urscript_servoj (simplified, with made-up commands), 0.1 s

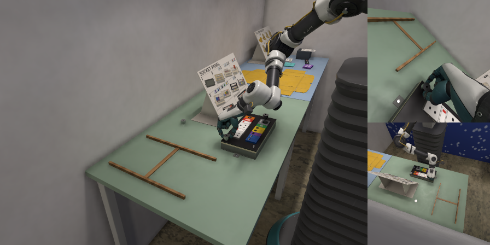R joints -44 43 115 -6 -73 107, 196 -480 65, 0 0 -100, 27 -96 0, 9, tips 13 29 124, 17 63 126, 7 44 69, -10 41 63, -21 41 56. Torso joints 454. Base. Camera 963 -96 599, -69 -54 -48, -60 80 -4
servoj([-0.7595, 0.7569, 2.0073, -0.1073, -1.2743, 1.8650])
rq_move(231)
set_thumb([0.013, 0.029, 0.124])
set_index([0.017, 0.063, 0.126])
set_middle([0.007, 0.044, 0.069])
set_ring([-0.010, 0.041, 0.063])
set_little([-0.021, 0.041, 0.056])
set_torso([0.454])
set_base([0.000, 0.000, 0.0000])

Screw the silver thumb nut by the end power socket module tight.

servoj([-0.7593, 0.7574, 2.0083, -0.1066, -1.2758, 1.8650])
rq_move(255)
set_thumb([0.018, 0.037, 0.122])
set_index([0.016, 0.056, 0.123])
set_middle([0.007, 0.044, 0.068])
set_base([0.000, 0.000, -0.0002])
